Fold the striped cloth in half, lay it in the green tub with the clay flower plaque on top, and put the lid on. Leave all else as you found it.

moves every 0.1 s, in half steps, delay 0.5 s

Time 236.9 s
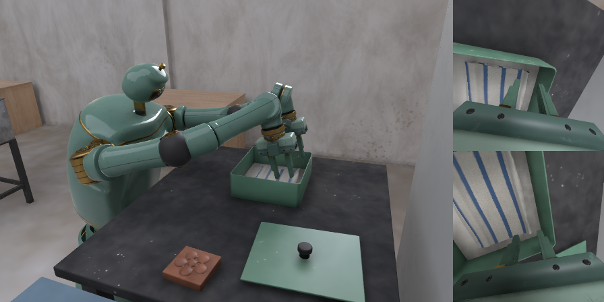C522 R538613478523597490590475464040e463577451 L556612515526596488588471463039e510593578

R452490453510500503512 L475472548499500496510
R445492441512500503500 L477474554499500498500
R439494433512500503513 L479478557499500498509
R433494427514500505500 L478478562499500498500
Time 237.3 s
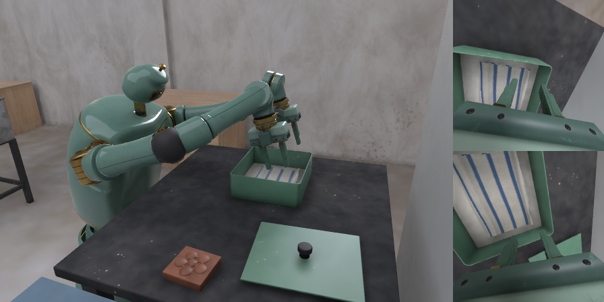C522 R533607475525597491589474464057e460575445 L552604520528595487588469463053e511589585

R430494423515500507510 L477478564499500498509
R430496420514500505500 L478480562499500498500
R431496421514500505508 L480484558499500498508e484482563
R433498425514502505500 L481488553
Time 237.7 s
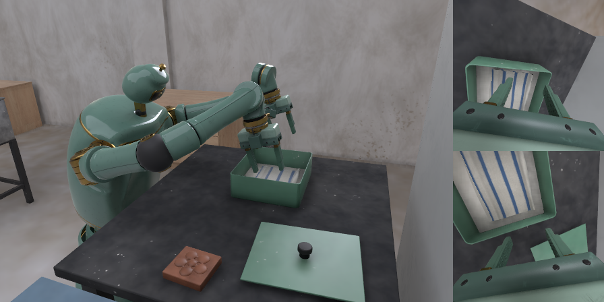C522 R524606465523597497590477462081e450577430 L547600529531594486587466464072e511586597

R437498430512502506503 L482488547500500500505
R442500433509500506500 L484490539
R447502437508500504500 L485490533501500502504
R450508437506500505500 L484492529
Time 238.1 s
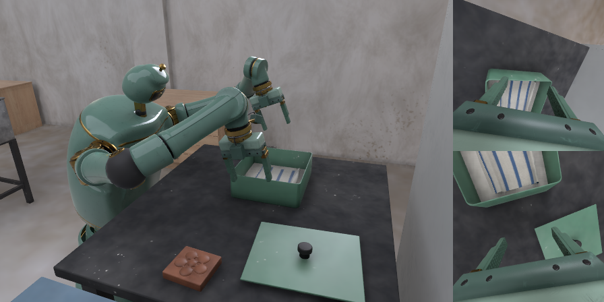C522 R509605448521598507590484460100e435580416 L543596542533593485586463464089e508583611

R451514439506502505505 L483492524500500500505
R454522442506502505500 L486494522
R454528442505500504500 L486494522500500500503
R457530444505500504500 L488494521
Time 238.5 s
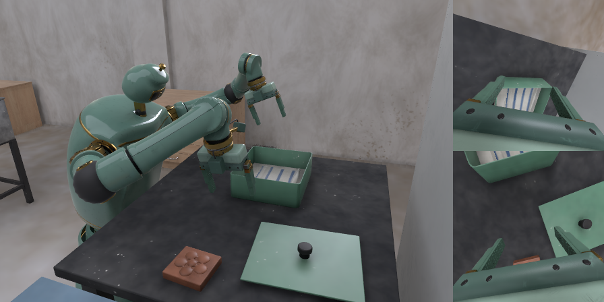C522 R497605434517597515590490459103e422582409 L539594552534593485586463464098e505581620

R460532448504502505500 L490494520
R464530454502502503500 L492494516
R468528459502500503500 L491496511501500502503
R473526465502500503500 L493498507
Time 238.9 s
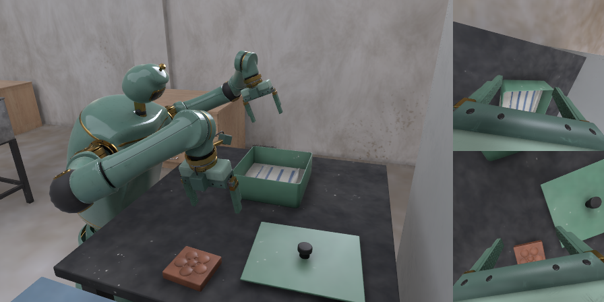C522 R487609421514597520590495457108e412585405 L536592557534593485586463464106e503580625

R478522469 L495498506
R482516476501502502500 L496498505
R486512481 L496498505
R492508489
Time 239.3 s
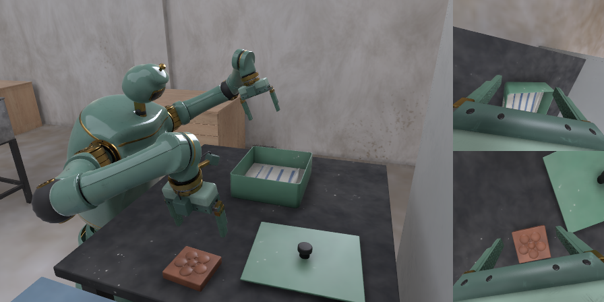C522 R478616409512597523590499457108e405589403 L534591561534593485586463464109e501579628

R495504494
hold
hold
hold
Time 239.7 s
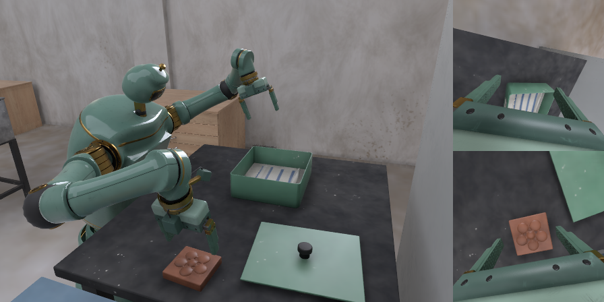C522 R475620404511597524590501456108e401591403 L533591562533593485586464464109e501579629

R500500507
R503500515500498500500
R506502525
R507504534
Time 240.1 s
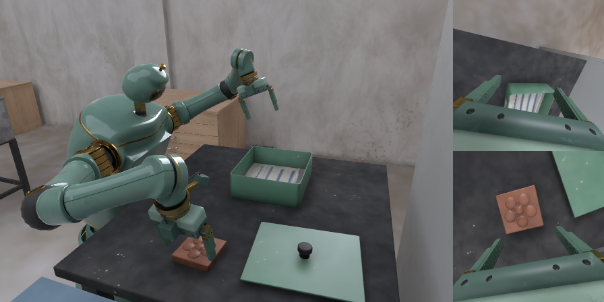C522 R474621402511597524590501456108e401591403 L533591562533593485586464464109e501579629

R508508536500498500500
R507510534
R508512531
R507512527
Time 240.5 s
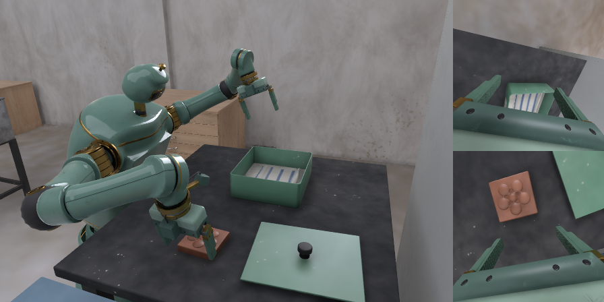C522 R475622404510597524590501457108e401591403 L533591562533593485586464464109e501579629

R506518523
R506522518
R505520514
R501512509
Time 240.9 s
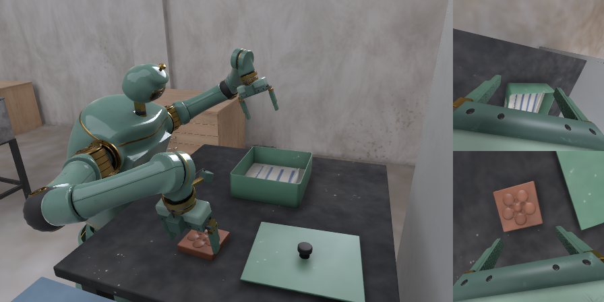C522 R477624411510597524591501458108e402593403 L533591562533593485586464464109e501579629

hold
R498500501
hold
hold
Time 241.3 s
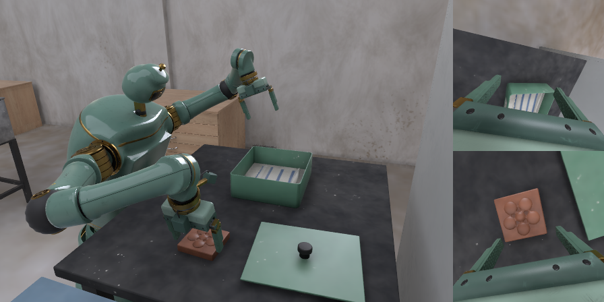C522 R478628416510597524591501458108e403594402 L533591562533593485586464464109e501579629

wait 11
R500500507
R502500516
R504500522
R507500527
R507500530
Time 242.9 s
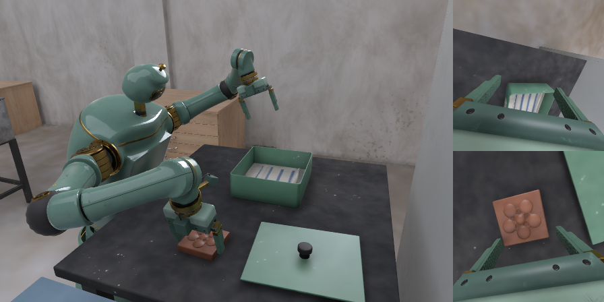C522 R478629417510597524591501458108e403595402 L533591562533593485586464464109e501579629

R507500530
R505502524
R503500518
R501498509500498500500
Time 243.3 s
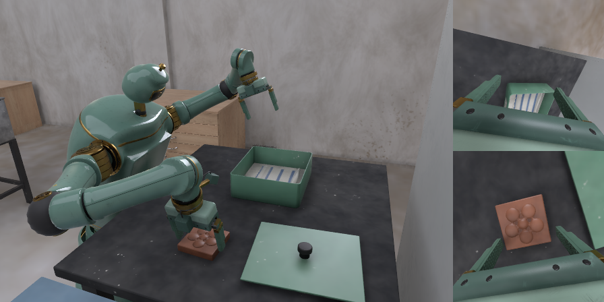C522 R479629422510597524591501458108e404595403 L533591562533593485586464464109e501579629

R500498503
hold
hold
R498500501
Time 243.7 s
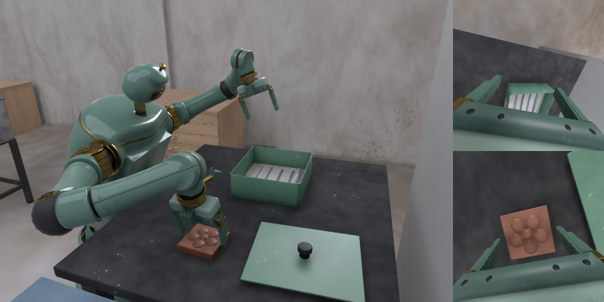C522 R481630426510597524591501458108e406595403 L533591562533593485586464464109e501579629

R498504501
R499506498
R499508498
R497510500
R498510501500502500500
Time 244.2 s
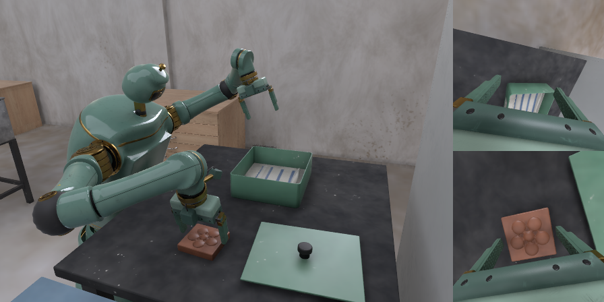C522 R481630426510597524591501459108e406595403 L533591562533593485586464464109e501579629

R498510501
R498510501
R497508500499500498500
R497506500
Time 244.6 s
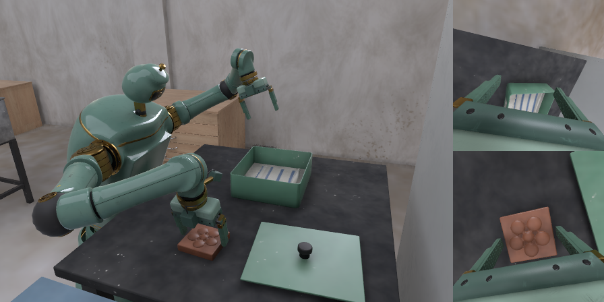C522 R480632426510597524591501458108e406596403 L533591562533593485586464464109e501579629

hold
hold
hold
R500498500500500500493
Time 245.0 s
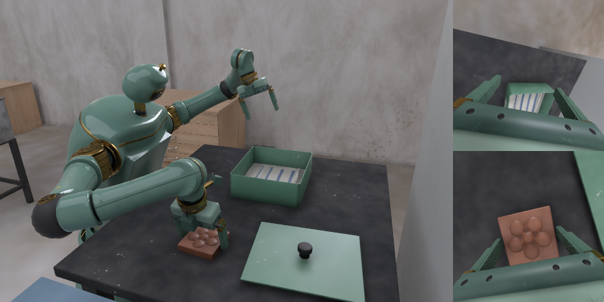C522 R480634426510597524591501458108e405597402 L533591562533593485586464464109e501579629

hold
R498498501500500500493
R498500501500500500493
hold
hold
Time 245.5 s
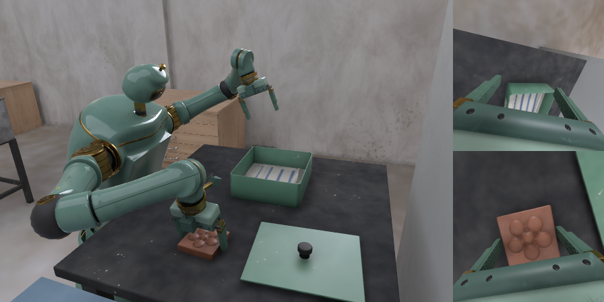C522 R480635426510597523591501458104e405597402 L533591562533593485586464464109e501579629

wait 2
R498498501
R498496501
R500490503
R500484503
R501478504
R501474504500498500500
R504468505
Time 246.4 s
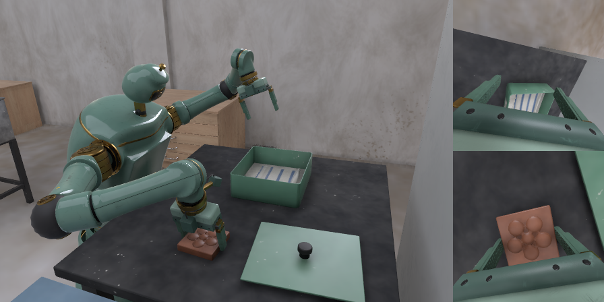C522 R480635426510597523591501458100e405597402 L533591562533593485586464464109e501579629

R504466509
R508462514
R510458520
R517454530
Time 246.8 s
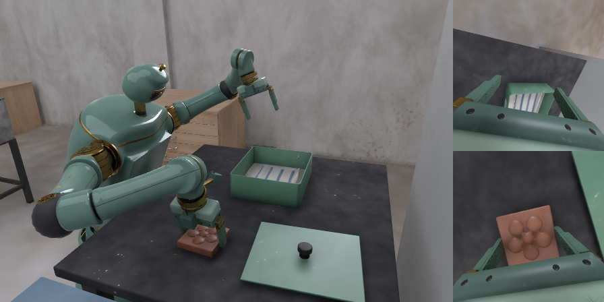C522 R481631427510597524591501458100e406596403 L533591562533593485586464464109e501579629

R521452536
R526452543
R528454549
R531458554
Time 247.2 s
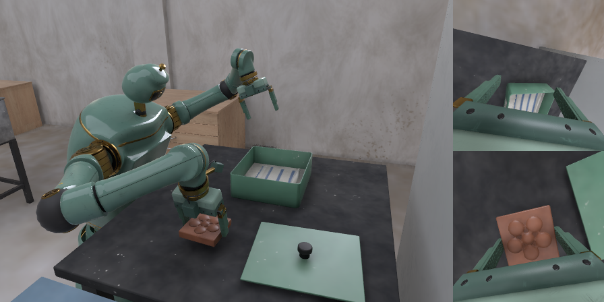C522 R483623430510597523591501458100e409593404 L533591562533593485586464464109e501579629

R533464553
R535472551
R533478550
R533484550
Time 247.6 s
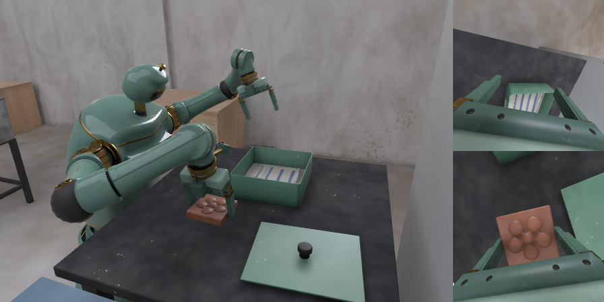C522 R489614440509597523591501459100e418588407 L533591562533593485586464464109e501579629

R534488547
R536492550502498499500
R539492551
R540492552500496497500
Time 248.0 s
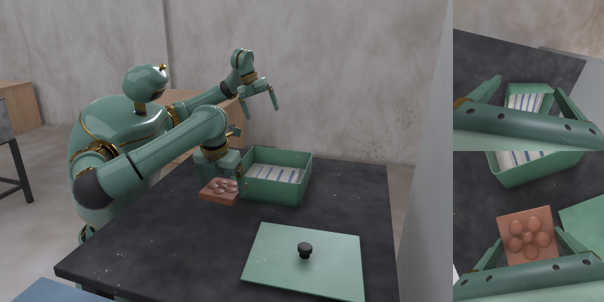C522 R495609449509597523591501458100e428584412 L533591562533593485586464464109e501579629

R541492554499496498500
R540492555500496500500
R541494554
R540496552500496497500
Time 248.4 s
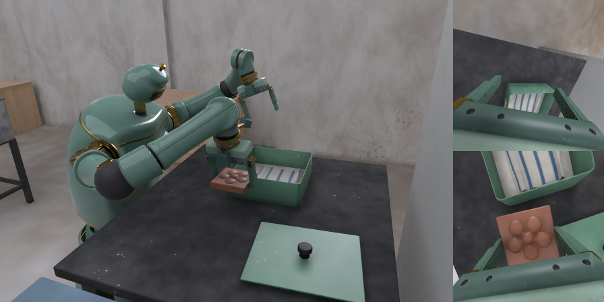C522 R503608460509597524591502459100e438582418 L533591562533593485586464464109e501579629

R539496551
R538494549
R538494549
R538496549
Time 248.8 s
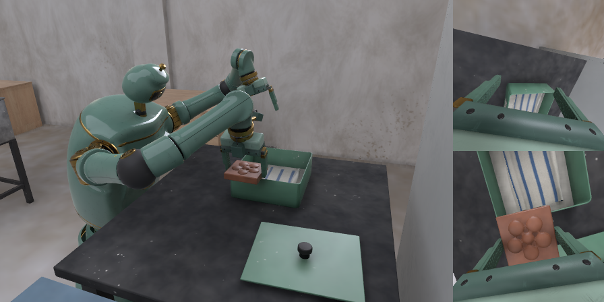C522 R513607472508597524592502462100e448580427 L534591562533593485586464464109e501579629

R539500551
R539504551
R538508549
R534510544
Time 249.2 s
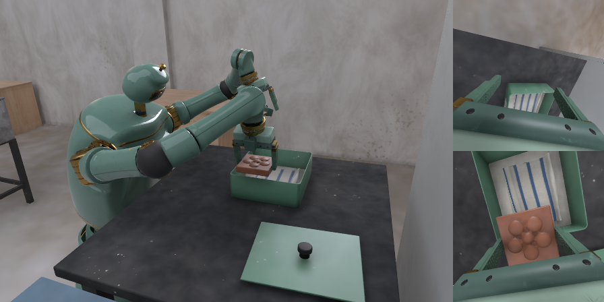C522 R521607482508597524593501463100e456579437 L534591562533593485586464464109e501579629

R530514538
R521516529
R511518519500498500500
R505524511
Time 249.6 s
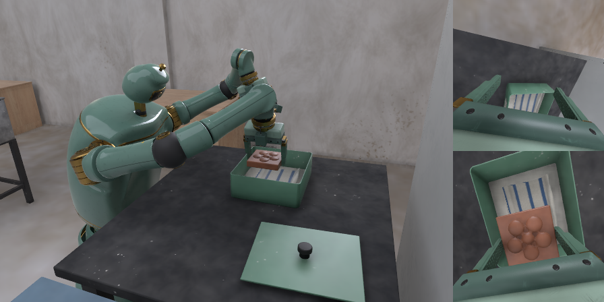C522 R530609493508597524593501463100e463578450 L534591562533593485586464464109e501579629

R503528508
R502530506
R501528504
R500526503
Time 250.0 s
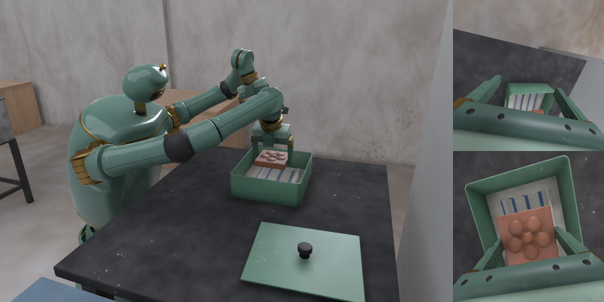C522 R535614500508597524593501464100e467580458 L534591562533593485586464464109e501579629

R498522501
R498518501
R498512501
R499506498
